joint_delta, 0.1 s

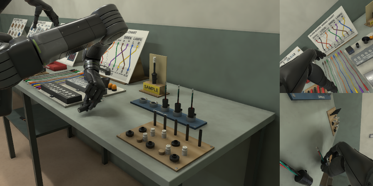R joints 118 9 -122 94 -56 108 -32, 367 -113 833, -58 -2 -82, 4 -100 0, 9, tips 16 29 124, 16 63 126, 7 44 68, -10 40 60, -21 40 54. L joints 114 71 -57 109 87 -103 35, 439 362 1104, 0 0 -100, -100 0 0, 96, tips 15 12 123, 21 -106 124, 4 -106 125, -13 -107 122, -28 -104 102. Torso joints 182. Base. Camera -113 -926 1197, 64 70 -32, 74 -68 0

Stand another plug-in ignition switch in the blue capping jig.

R556518512524511512507491t501509498i501491498m500500497r500501497l500501498 L504498502499501496500500 T499 B500500500
